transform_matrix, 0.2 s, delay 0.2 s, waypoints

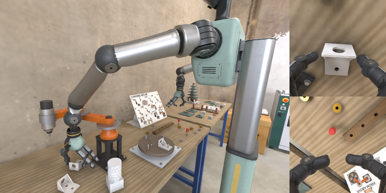R 393 -324 181, 0 0 -100, 63 78 0, 22, tips 0 -21 129, 23 101 130, 0 19 131, -23 102 129. L 509 540 30, 0 0 -100, 84 54 0, 62, tips 0 40 145, 23 -103 129, 0 -39 146, -23 -103 129. Base. Camera -128 801 496, 62 -76 -19, -77 -64 4
right matrix: -0.780 0.626 -0.004 0.393 0.626 0.780 0.000 -0.324 0.003 -0.003 -1.000 0.181; gripper: 0.022; thumb: 0.000 -0.021 0.129; index: 0.023 0.101 0.130; middle: 0.000 0.019 0.131; ring: -0.023 0.102 0.129
left matrix: -0.540 0.842 0.002 0.509 0.842 0.540 0.002 0.540 0.000 0.003 -1.000 0.030; gripper: 0.062; thumb: 0.000 0.040 0.145; index: 0.023 -0.103 0.129; middle: 0.000 -0.039 0.146; ring: -0.023 -0.103 0.129
base: 0.000 0.000 0.000

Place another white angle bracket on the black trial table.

right matrix: -0.779 0.626 -0.004 0.393 0.626 0.779 0.000 -0.324 0.003 -0.002 -1.000 0.181; gripper: 0.023; index: 0.023 0.103 0.129; middle: 0.000 0.020 0.131
left matrix: -0.548 0.837 0.002 0.509 0.837 0.548 -0.005 0.541 -0.005 -0.001 -1.000 0.021; gripper: 0.063; index: 0.023 -0.102 0.129; middle: 0.000 -0.038 0.146
